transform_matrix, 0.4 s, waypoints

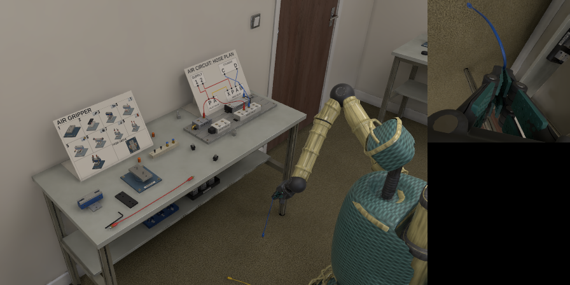R 604 -74 581, 59 -16 -79, 81 18 56, 2. Base. Camera -335 1255 2029, 60 -56 -57, -68 -73 0
matrix: -0.055 0.807 0.588 0.604 0.970 0.184 -0.162 -0.074 -0.239 0.561 -0.793 0.581; gripper: 0.002
base: 0.000 0.000 0.000

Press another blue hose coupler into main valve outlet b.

matrix: 0.265 0.807 0.527 0.598 0.959 -0.279 -0.055 -0.094 0.103 0.520 -0.848 0.704; gripper: 0.000
